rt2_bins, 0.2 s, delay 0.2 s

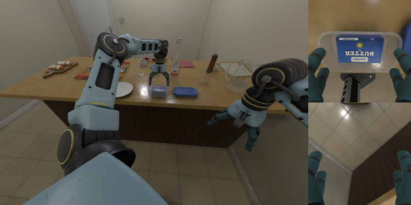R 456 50 129, 0 0 -100, 0 100 0, 112, tips 19 -66 131, 19 66 131, -19 66 131, -19 -66 131. L 523 509 96, 0 0 -100, 71 -70 0, 105, tips 19 61 131, 19 -60 131, -19 -60 131, -19 60 131. Camera 108 67 458, 48 57 -67, 77 -64 0

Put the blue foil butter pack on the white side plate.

0 128 128 128 128 128 128 0 128 128 128 128 128 128 128 128 128 128 128 128 128 128 124 128 128 128 15 128 128 128 128 128 128 128 128 128 128 128 128
